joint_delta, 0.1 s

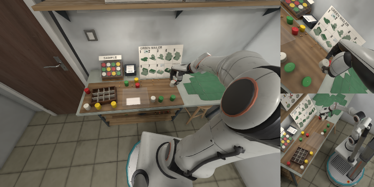R joints 12 2 119 30 42 -79, 583 -3 146, 1 -1 -100, 88 47 0, 19, tips 21 38 176, 21 94 178, 9 64 89, -14 60 79, -31 59 72. Torso joints 480. Camera 13 169 697, 58 10 -81, 18 -98 0

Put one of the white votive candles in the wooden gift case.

R438462537480466584485t501511498i501489498m500500500r500500500l501500500
